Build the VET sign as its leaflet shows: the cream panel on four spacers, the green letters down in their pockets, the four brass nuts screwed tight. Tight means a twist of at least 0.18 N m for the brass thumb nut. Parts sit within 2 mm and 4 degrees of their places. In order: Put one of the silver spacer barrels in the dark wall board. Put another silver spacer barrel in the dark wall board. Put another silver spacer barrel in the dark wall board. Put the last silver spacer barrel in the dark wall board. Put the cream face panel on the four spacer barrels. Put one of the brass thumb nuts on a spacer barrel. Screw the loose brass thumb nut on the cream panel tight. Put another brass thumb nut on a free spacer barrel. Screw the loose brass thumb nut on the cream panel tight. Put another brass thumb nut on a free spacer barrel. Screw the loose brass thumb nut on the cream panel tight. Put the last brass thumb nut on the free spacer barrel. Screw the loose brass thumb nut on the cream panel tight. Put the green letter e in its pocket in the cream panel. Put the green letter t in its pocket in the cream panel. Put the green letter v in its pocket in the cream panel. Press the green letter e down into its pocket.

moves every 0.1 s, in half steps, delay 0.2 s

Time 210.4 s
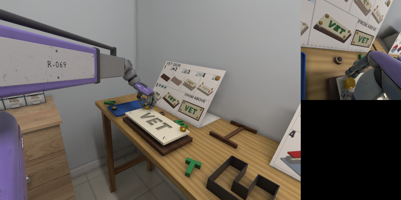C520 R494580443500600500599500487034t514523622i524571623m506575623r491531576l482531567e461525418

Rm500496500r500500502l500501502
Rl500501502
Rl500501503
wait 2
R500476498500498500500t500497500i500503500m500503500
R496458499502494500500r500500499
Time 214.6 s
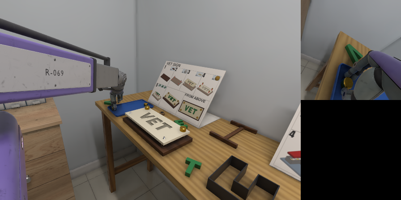C520 R445591461499600500467500594022t515527623i524562623m506566623r491531579l482532570e456535411

Rm500495500
Rt501502500i500498500m501500500
Rt501509498i500495499m500498499r500500498l500500499
Rt501515496i500493498m500496497r500499496l501499497
R500490498i499493498m499494497l502499496
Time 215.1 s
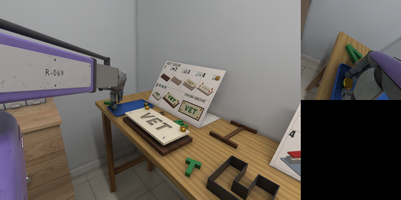C520 R445591461499600500467500594021t515526622i524562623m506563623r491531578l482532570e456535411

R500478498t501511497i499494499m500495498r500499496l502499496
R500466498r500499496l502500496
R500462498t502509498r500499496l501499496
R500470498t502510497i499493498r500499496l501499496
R502482498t502512497m500494498r500499496l500499496
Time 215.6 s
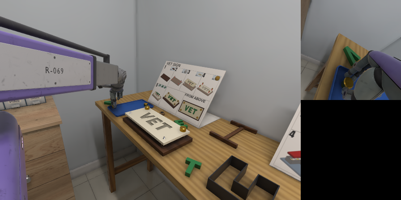C520 R445585461499600500467500594019t515528622i524562623m506562622r492530573l484531563e455531411

Rt502514495i498492498r500499496
Rt502515495m499494497r500499496l500500498
Rr500499496l501501498
R502498498500498500500r500500496
R508494490500484500500t501513496i499491498r500500496l500501499
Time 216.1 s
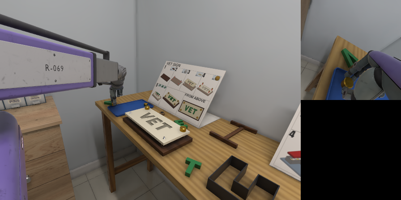C520 R446584461499600500467500594018t515529621i523562623m506562622r492528568l483530559e456529411

R516488478500466500500
R528482466500446500500
R536480456500430500500
R539478451500422500500t502514496r500501497l501500500
R539480451500420500500
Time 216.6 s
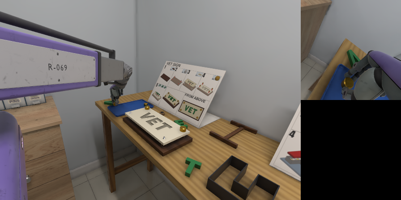C520 R450582455500600500438500579017t515529621i524561623m506561622r492528565l483531557e465527411

R539480451498418500500
R541482451498418500500
R539484449498418500500
R539486449498418500500
R539486449496418501500
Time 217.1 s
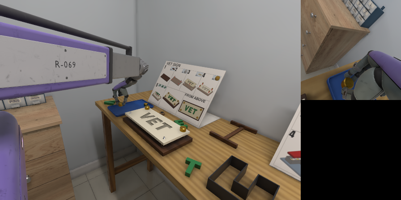C520 R460577443500600501401500516017t515529622i524561623m506561622r492529564l483531556e480523417

R539486449496418501500
R537488450498418498500
R535490452498422498500
R529492460496434499500
R522494469496450501500
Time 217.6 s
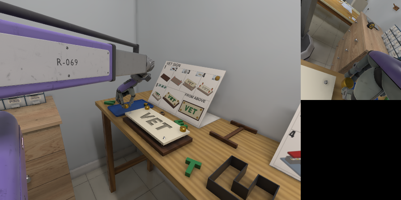C520 R469575431500600500413500451017t515529622i524561623m506561622r492529564l483531556e484521423

R513496481498472500500
hold
Rm501495499l500500501
hold
hold
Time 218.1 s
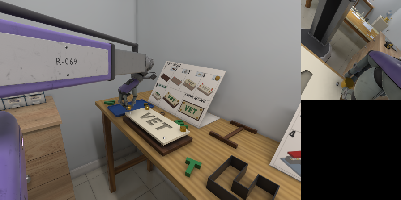C520 R471575428500600499422500437017t515529622i524561623m506561622r492529564l483531556e483521425

R506502491
R513508483
R515512483
R510512488502500500500
R505510493
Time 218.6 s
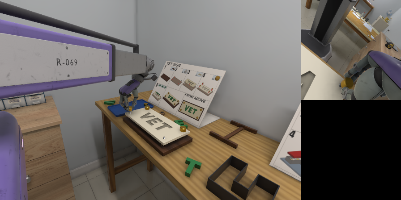C520 R473577426500600499422499437018t515529622i524561623m507562623r492529564l483531556e485523423

R501508496
R499506496
hold
R500498498
hold
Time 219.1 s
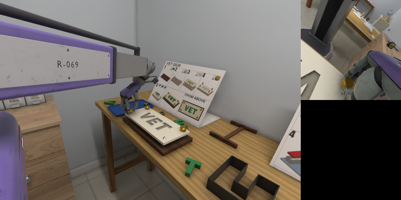C520 R474579426500600500422500437018t515528622i524560622m507561623r492529564l483531556e485525422

hold
R500498498500524498500t503518494i498492498m499494497
R500498498502552498500
R500498498502586500500t503519493
R500498500502606500500
R500498500502618500500
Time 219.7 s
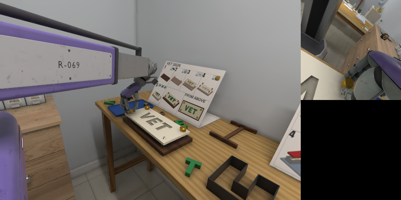C520 R474579426501600499404501473017t514528622i524560622m506561622r492529564l483531556e489525416

R500498500502622500500
R500498500504622501500
R500498500504624499500
R500498500504622499500
R502498500502622498500
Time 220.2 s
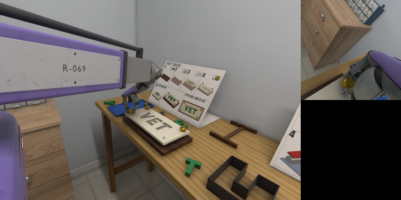C520 R474579426500600499420501560017t515529622i524560622m506561622r492529564l483531556e488524391

R502498500502620498500
R502498500504618497500
R502498500504612497500
R502498500504608497500
R502498500502606498500
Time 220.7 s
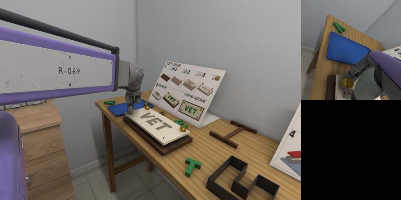C520 R474579427499600499516501599017t515529622i524560622m506561622r492529564l483531556e469523376

R504498497501608496500
R504498497499612496500
R504498497499618496500
R504498497499620496500
R504498497499624496500
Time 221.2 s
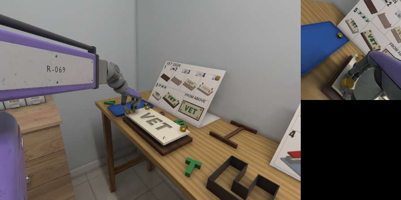C520 R474579426499600500584501555017t515529621i524560622m506561622r492529564l483531556e451524383

R504498497500624498500
R503498495498624498500
R501498496498622500500
R501498496498622500500
R501498496498612500500
